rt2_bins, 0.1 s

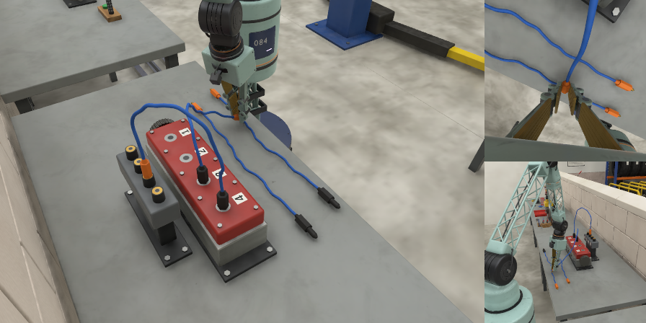R 489 -330 50, -7 19 -98, -93 -36 0, 18. Camera 1327 -846 798, -61 38 -70, 53 85 0

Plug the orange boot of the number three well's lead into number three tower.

0 129 128 144 119 127 130 255
